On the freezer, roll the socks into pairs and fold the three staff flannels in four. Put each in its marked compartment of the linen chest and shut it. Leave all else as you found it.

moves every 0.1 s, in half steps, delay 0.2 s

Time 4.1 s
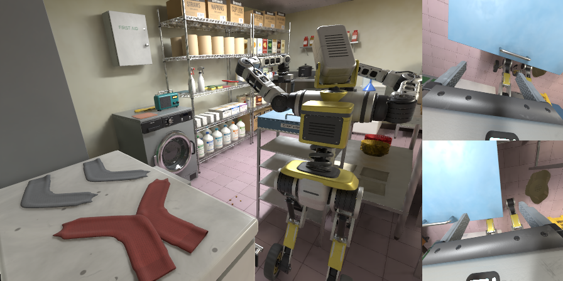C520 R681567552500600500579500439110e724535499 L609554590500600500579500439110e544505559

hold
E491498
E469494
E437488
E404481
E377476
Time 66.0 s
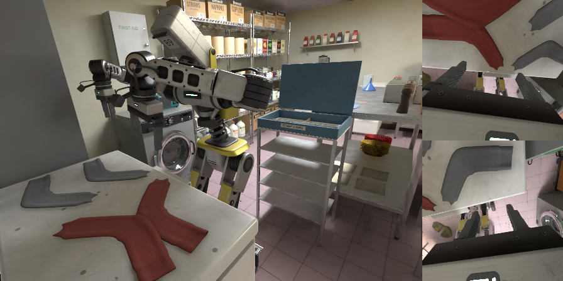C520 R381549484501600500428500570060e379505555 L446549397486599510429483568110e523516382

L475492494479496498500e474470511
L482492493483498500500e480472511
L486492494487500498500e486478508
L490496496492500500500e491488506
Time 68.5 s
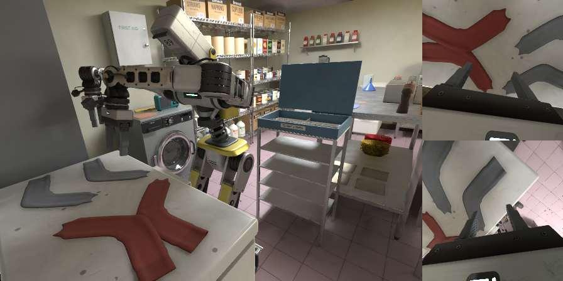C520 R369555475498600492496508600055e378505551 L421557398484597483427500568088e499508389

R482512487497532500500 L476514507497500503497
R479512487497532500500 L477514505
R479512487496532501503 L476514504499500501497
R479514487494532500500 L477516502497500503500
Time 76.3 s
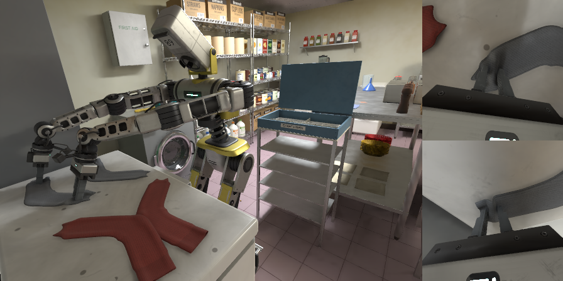C520 R315600437471594481557500418019e383535496 L375600405472591470427500568019e461537421

R504510496 L496510504
R504510496500498497495 L497508503501500499496
R504512496 L496508504
R504510496500500500497 L496508504500500500497
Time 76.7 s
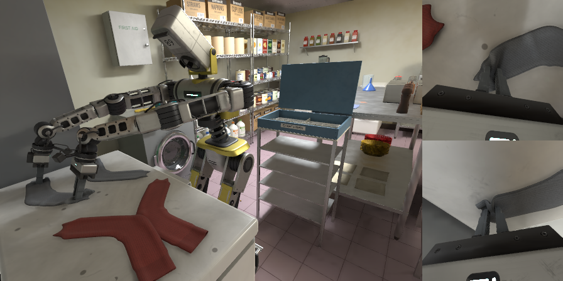C520 R316600436471594481557501418014e383535495 L374600405472591470427500568013e460537422

R506510494 L496508504
L497510503
R504510496 L496510504
R506510494 L496508504
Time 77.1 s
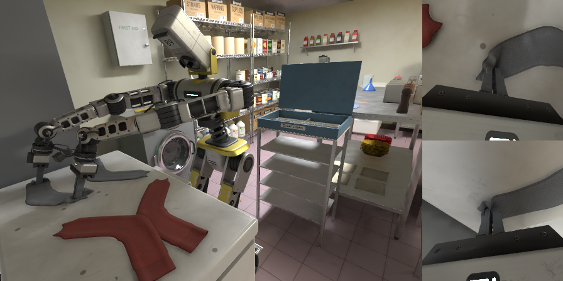C520 R316600436471594480557500418004e383535496 L373600406471591470427500568004e460537423

R504512496
hold
hold
R504504501 L500502503
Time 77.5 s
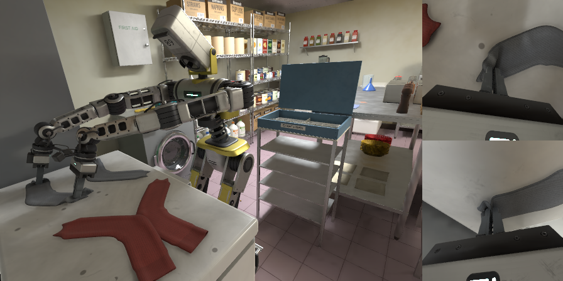C520 R317600435471594480557500418004e383535495 L373600407471591470427500568004e459537424

R506496503 L501492504
R506480506500500497500 L504476504501500499500
R507464510 L507460507
R510456513 L510456510
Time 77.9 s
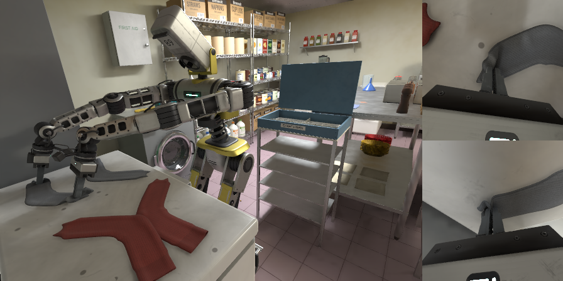C520 R317600435471594480557500418004e382534497 L373599407472591470427500568004e459537423

R511458514 L513458513
R512462516501500499500 L515462513501500499500
R514466517 L515466516
R515468519 L517470517
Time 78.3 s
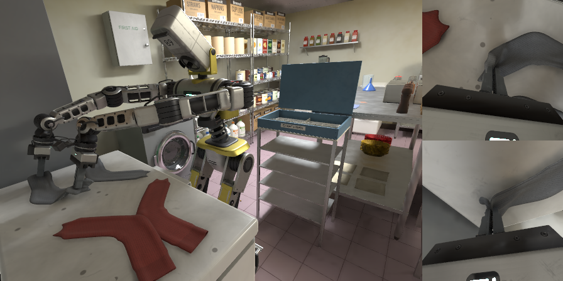C520 R319591438472594480557500418004e378526504 L375591409472591470427500568004e461531419

R518470519 L519470520e513474482
R524470522 L522470523e516468482
R526472524 L526472524
R526476527 L528476526
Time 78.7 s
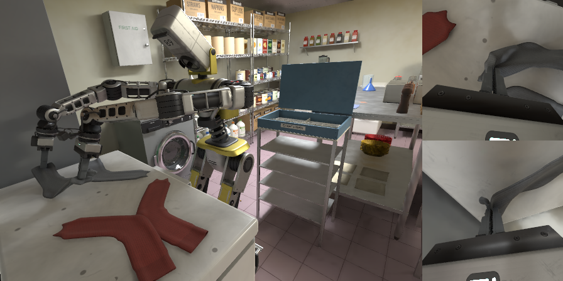C520 R323584441472594481557500418004e376519512 L378583413472592471427500568004e464526414

R528482529 L526480527
R528488529 L528488529
R528494529 L528494529
R528498529 L528498529
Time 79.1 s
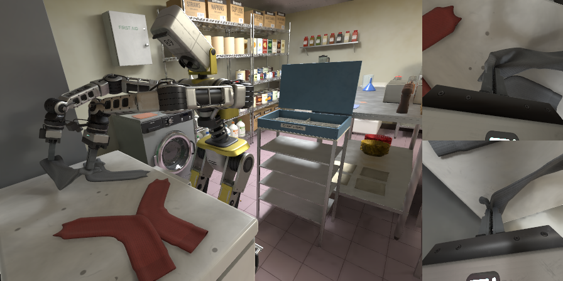C520 R329579447472594481557500418004e375513521 L384578419472592471427500568004e467521410

R528500532 L528500529
R528500532 L528500532
R529498530 L529500533
R531500532 L529500533
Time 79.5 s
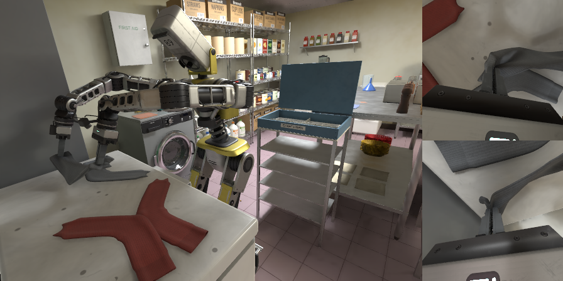C520 R335578453472594481557500418004e374511530 L391577425472592471427500568004e470519408

R528500532 L529500530e507486496
R522502526e499508531 L522500523e504488499
R514500514 L514500514
R507502507 L507502507
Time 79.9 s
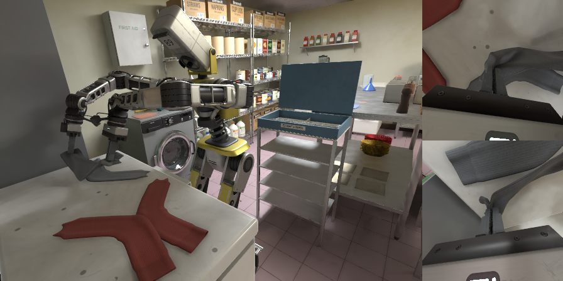C520 R341578460473594481557500418004e375510539 L397577432472592471427500568004e471518407

hold
R500500500
hold
hold
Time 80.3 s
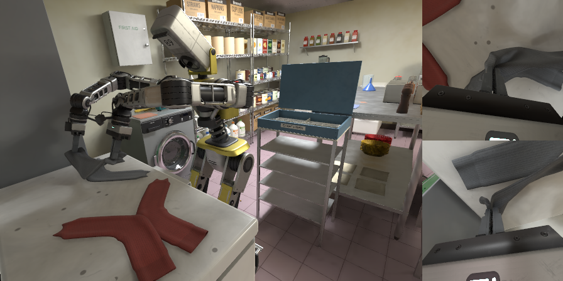C520 R343578462473594481557500418004e375511542 L399577434472592471427500568004e471517407

hold
R503502503 L501502504
R508504506 L506504509
R514508512 L512510516
R518512516 L517516520
R520516517 L518518522
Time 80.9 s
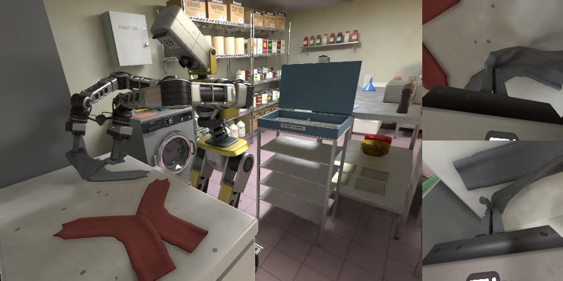C520 R344578463473594481557500418004e375511542 L399577435472592471427500568004e471517407

R518518516 L517520520
R517520514500498500500 L517520517
R515522513 L515522516
R514524514500500500500 L513524513
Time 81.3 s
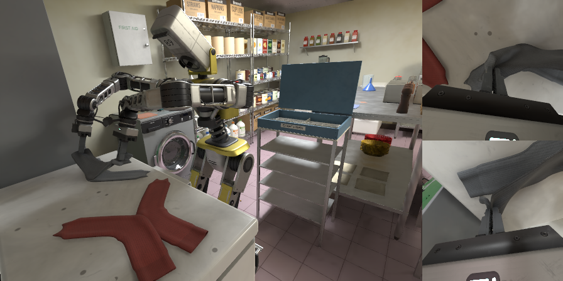C520 R348581466473594481557500418004e375512546 L403581439472592471427500568004e471519407

R511524514e498524516 L511526511
R510526513 L511528511
R508528511 L511528511
R508528511 L510530510
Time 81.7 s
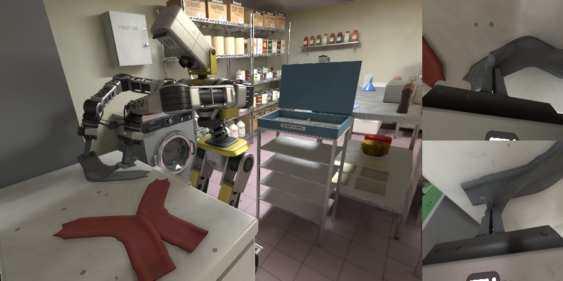C520 R351586469472594480558500418004e375515549 L406586442472592471427500568004e470521407

R508532511 L511532509
R508534509 L508532506e496508504
R506534506 L507532504e496510504
R501526504 L504524501
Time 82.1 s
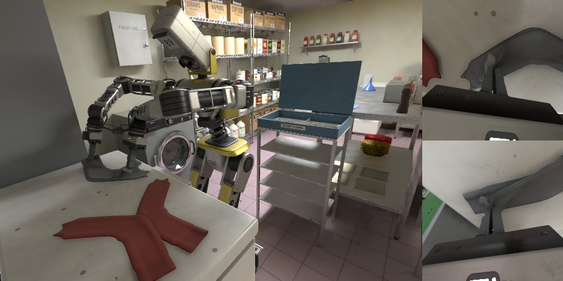C520 R353593472473594480558500418004e375518551 L408593444472592471427500568004e469525407

R500516503 L504516501
R500508500
L500502500
hold
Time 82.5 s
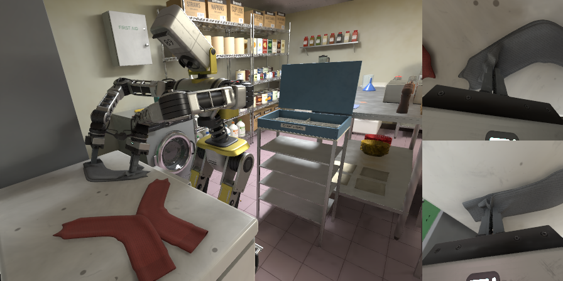C520 R353598473473594480558500418004e374520550 L409598445472592471427500568004e469527408

hold
hold
R499500504500500500505 L503500497499500501504
R496500507500500500510 L504502496499500501509
R493500510 L506502494
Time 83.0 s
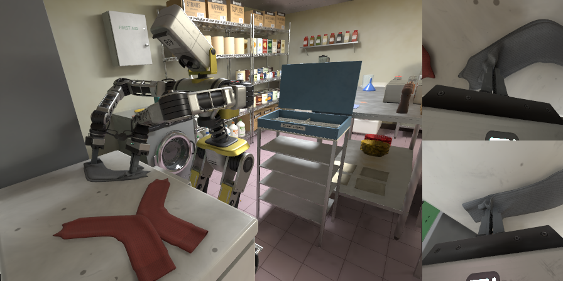C520 R353599473473594480558500418004e374520550 L409598445472592471427500568004e469527408

R493500510499500501507 L507500496500500500507
R494500508 L507500496
R494500506500500500507 L504500496500500500507
R494500506 L504502493
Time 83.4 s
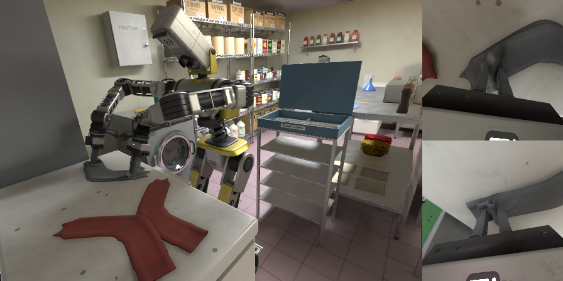C520 R352599474472594480558500418021e375521552 L411599444472591470427500568020e470527407

R494500508500500500507 L504502493499500499507
R496500507 L506502494
R497500506500500500506 L506500497500500500507
R497500503 L506500497
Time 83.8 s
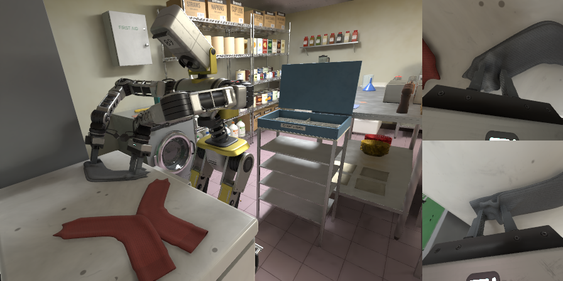C520 R351599476472594480558500418035e375521554 L412599442472591470427500568034e471527406

R497500503500500500507 L504500496500500500507
R497500503 L506500494
L506498494
R500494503 L504496496
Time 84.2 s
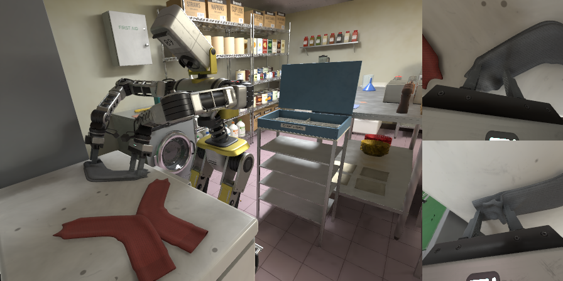C520 R350599477472594480558500418048e375521554 L413599442472591470427500568048e472527405

R500488503 L503490497
R500476500 L503476497
R501464499500502500505 L504462496500500500505
R501454499 L504452496
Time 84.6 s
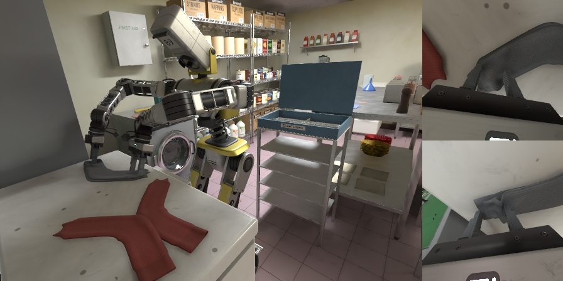C520 R350598477472594480558500418048e376521555 L414598441472591470427500568048e473526404

R501454499500500500500 L504452496e510470493
R500472500500498500497 L501468499500500500497e506478497
R500490500 Le500488503
hold
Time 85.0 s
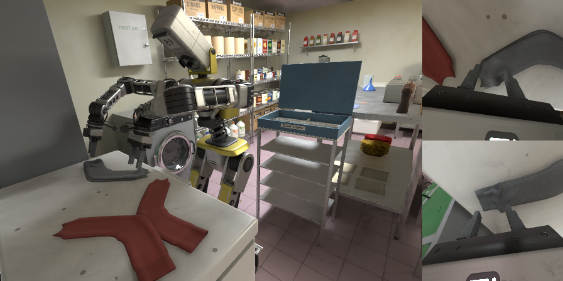C520 R350589477472594480557500418053e376519557 L415588440472591470427500569053e475521402

hold
hold
hold
R507496496503498500500 L507494493
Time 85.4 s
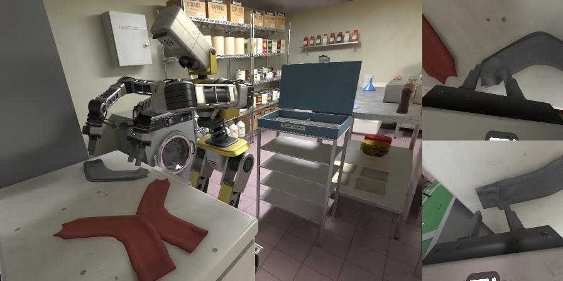C520 R350587477472594480558500418050e377519558 L415587440472591470427500568050e475519403

R518492493506492500503 L517484480503500497500
R538482491507484499500 L532470461504500496500
R555478488510478496496 L543460447506500494500
R561478485513474496500 L552460441507500493500
R560482481514474497495 L555466439507500493500
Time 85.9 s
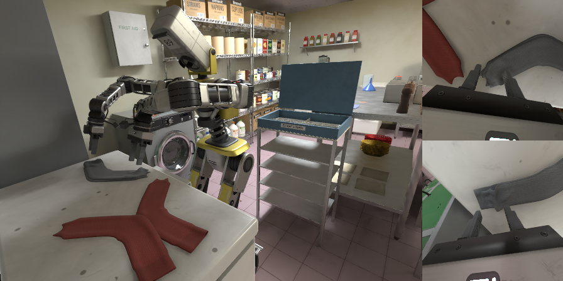C520 R355585476474595481563502422050e376518556 L418584436473592471427500568050e480517399

R560490478513474496500 L555476439507500493500
R561496474510476496500 L556482437506500494503e581488469
R561500474510476496500 L558488436504500496500
R560502473509478497497e497480453 L559490434503500494496
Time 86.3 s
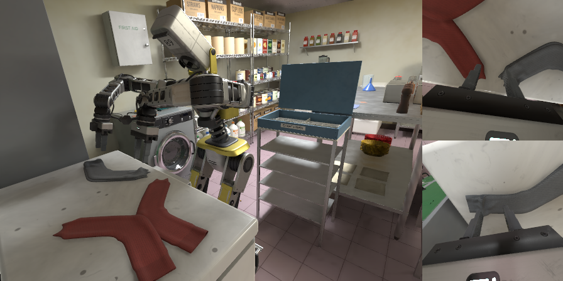C520 R368581472479597486577507436045e375515551 L430576422478595477427500569050e496515389

R558502471507478496507 L556492434503500494500
R558502471507478496500 L556492434504500496500
R560506470507478496500 L556492434
R560508467507478496500 L555492433503498497500
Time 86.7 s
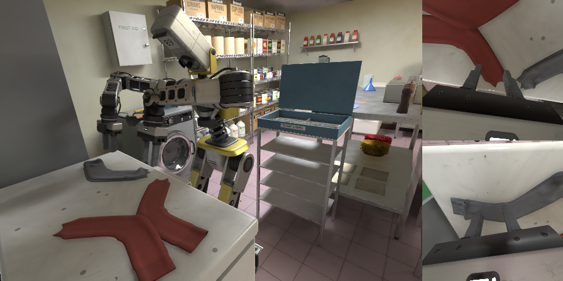C520 R381582466484598489587509451042e374511541 L442574408481596479427500569048e515514384

R557508467507478496500 L555494433503498494500
R557512467507478496497 L556496432503500494503
R556514466506478497500 L556496432503500497500e568508510
R557518464506478497497 L556496432503500497495e565504512
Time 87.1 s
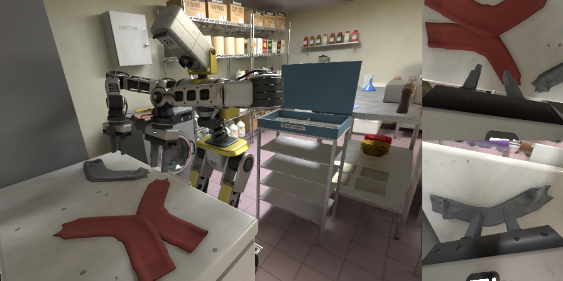C520 R393583459488599492594509466042e375510528 L454572394483597482427500568048e532517383

R559520463507478496500 L558496433503500497500
R561522463507478496500 L560496433504500496500
R559522460507478496500e525506428 L561498430
R556526460507480496500 L556498432501500496500
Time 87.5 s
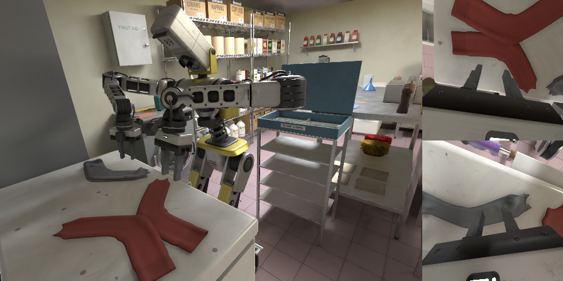C520 R406587451492600496598508483038e377511514 L467571379485598485427500569046e547519385

R541522471504484499503 L542500448501500496500
R526516483501490499500 L525502468501498499503
R510506493501496499496 L512500486
R503502497 L504500496499500499496
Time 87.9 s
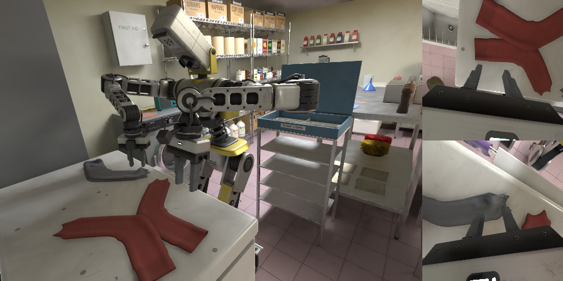C520 R418592443494600500600506498041e382513499 L478571365488598487427500569046e555521388

hold
R500500500500500500505
R499500501
hold
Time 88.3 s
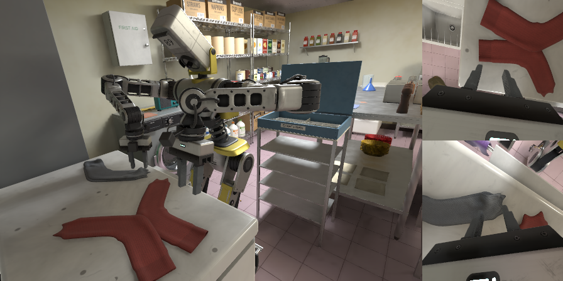C520 R419593442495600501600505500041e383514498 L480571363488598487427500569045e556522388

hold
hold
R500504500
R500510500
R499522501497500500500
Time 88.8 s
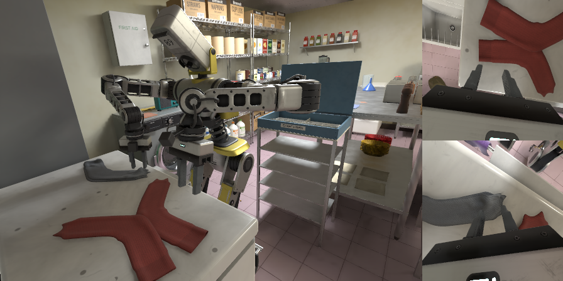C520 R419593442494600501600506500036e383514498 L480571363488598487427501569045e556521388

R496528501
R496524501
R499516499
R500508500
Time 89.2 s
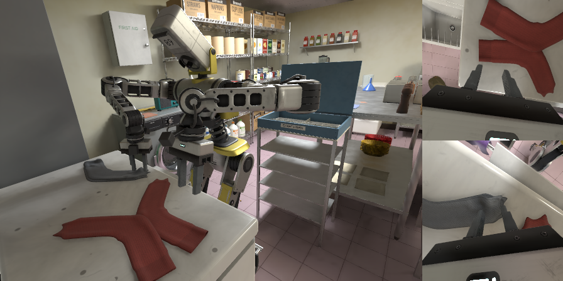C520 R418597443495600500600505500036e382516498 L480571363488598487427501569045e556521388

hold
hold
R500500500
R500504500
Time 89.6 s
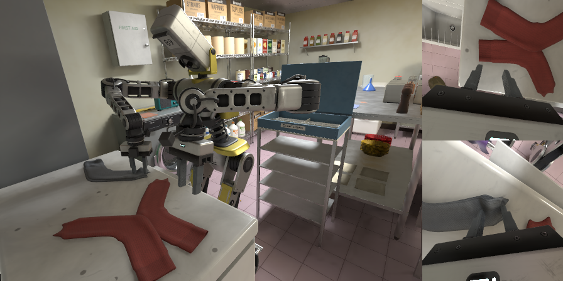C520 R418599443495600500600505500036e382517498 L480571363488598487427501569045e556521388

R500506500
R500506500
R500506500
R500506500
R500508500
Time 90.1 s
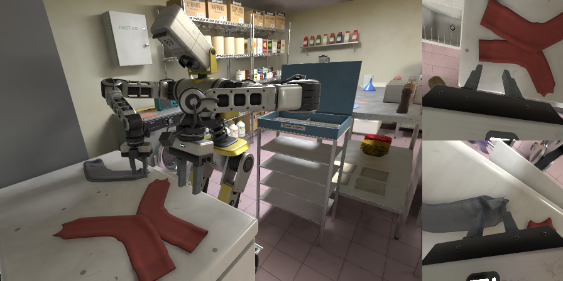C520 R418600443495600500600505500036e382518497 L480571363488598487427501569045e556521388

hold
hold
hold
R499506501500500500493
R497506500
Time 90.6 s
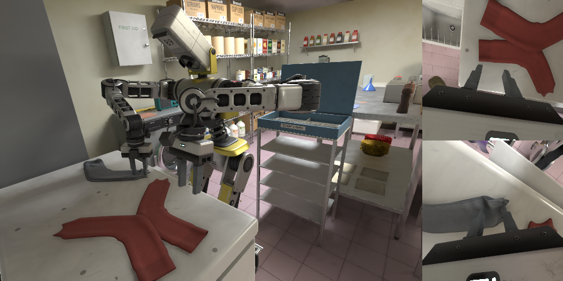C520 R418601443494600499600506500036e382518497 L480571363488598487427501569045e556521388

R496506501500500500497
R494506500
R496506501501500499494
R494506500
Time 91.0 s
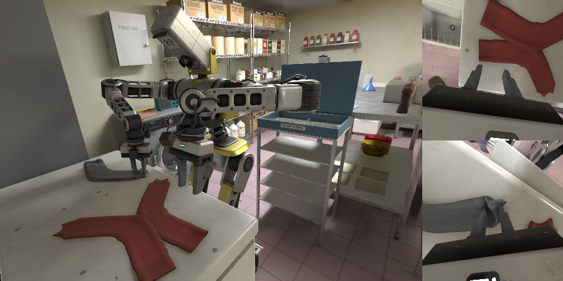C520 R418601442495600499600505500027e382518498 L480571363488598487427501569045e556522388

R496506501500500500496
R494506503
R494506503500500500494
R493506501
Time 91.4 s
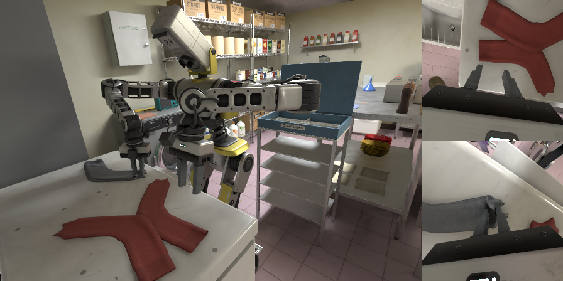C520 R417601442495600499600505500018e382519498 L480571363488598487427501569045e556521388

R494506500503500500497
hold
R496506501500500500497
R493508501
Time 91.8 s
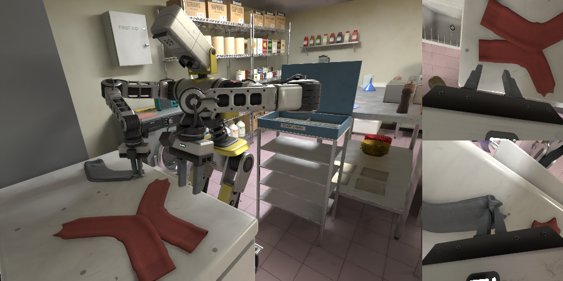C520 R416601442495600499600505500009e382519498 L480571363488598487427501569045e556521388

R493506501
hold
R496506501
R496506501
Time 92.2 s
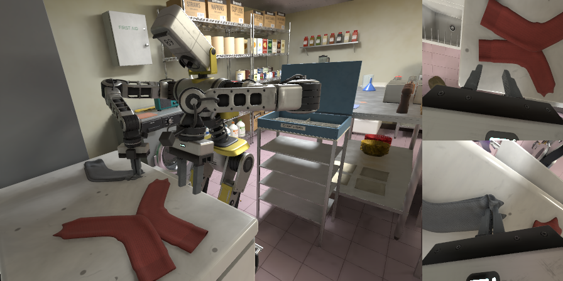C520 R415601442495600499600505500005e381519499 L480571363488598487427500569045e556521388

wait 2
R500500500500500497500
R497500500500500492500
R497496500502500484500
R497488500502500479500
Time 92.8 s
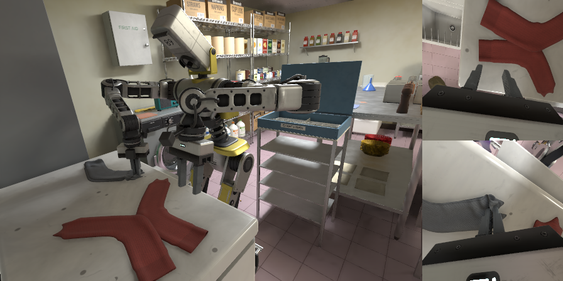C520 R415600442495600499600505500004e381519499 L480571363488598487427500569045e556522388

R496484501502500476500
R496484501500500475500
R494486500500500475500
R494488500502500476500
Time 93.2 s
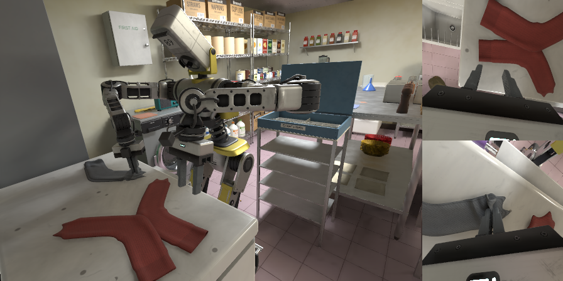C520 R414598443510600500600490500004e379521504 L480571363488598487427500569045e556522388

R494488500500500477500
R493490501499500476500
R492492500500500475500
R492492500500500475500
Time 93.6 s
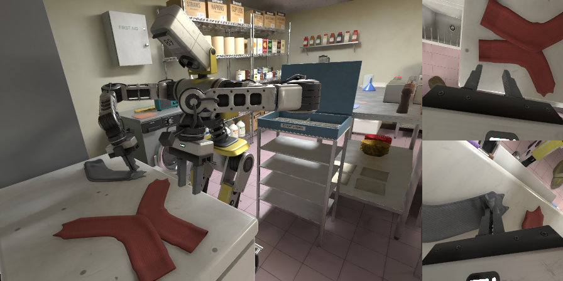C520 R413595443528596500596472500004e376524509 L480571363488598487427500569045e556521388

R490492501500500477500
R489492500500500477500
R492494500500500483500
R494496500500500489500
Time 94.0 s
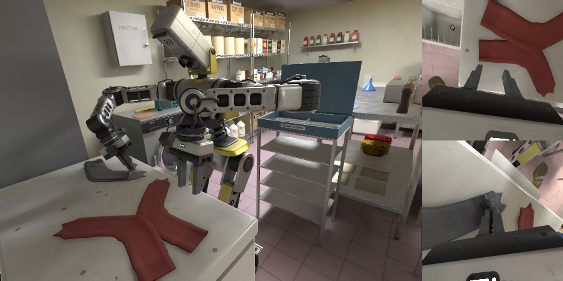C520 R411593443545589500589455500004e375529512 L480571363488598487427500569045e556521388

hold
hold
hold
hold
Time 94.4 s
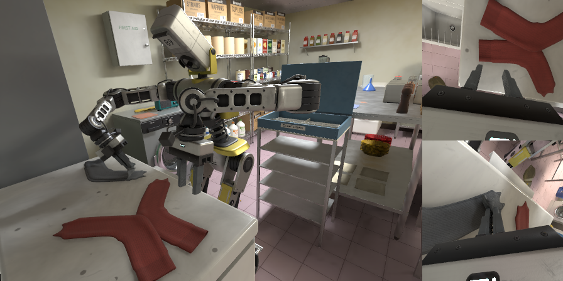C520 R410593443553585501585447500004e375531513 L480571363488598487427501569045e556521388

R499500499500500497500
R496500499500500492500
R490502498499500484500
R482502498499500479500
R480506500499500476500
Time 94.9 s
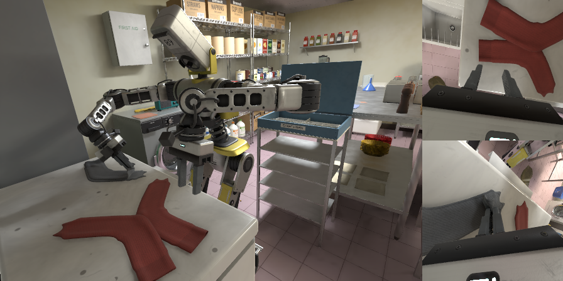C520 R409593443557582500582443500004e375532513 L480571363488598487427501569045e556521388

R480508500499500476500
R480512500500500477500
R480516500500500480500
R486516500500500486500
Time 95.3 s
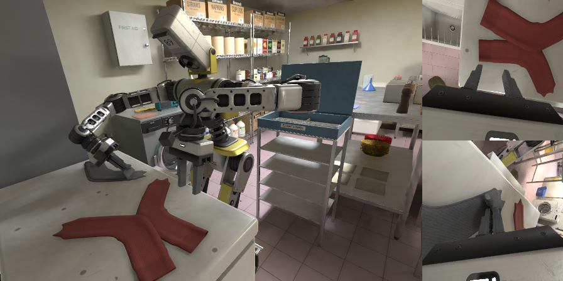C520 R404594442570571500571430500004e376538513 L480571363488598487427501569045e556521388

R492510500500500492500
R497506500
R499502501
hold
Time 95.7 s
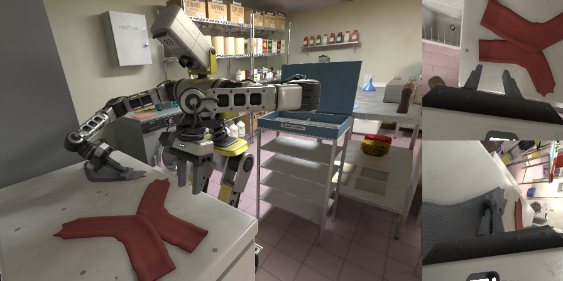C520 R402597442577564500564423500004e378543510 L480571363488598487427501569045e556521388

hold
R504498499500500500506
R508496500500500500515
R508494500
R506492500501500499509
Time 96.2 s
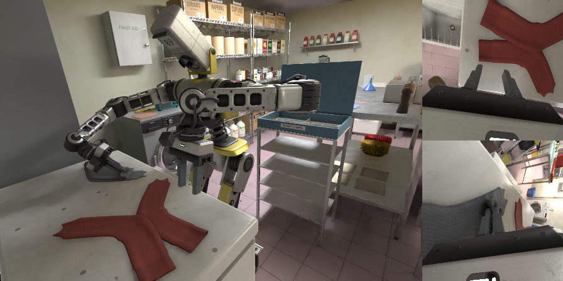C520 R402597442577564500564423500010e377543510 L480571363488598487427501569045e556521388

R503490500
R500490500
R496488499
R493486498
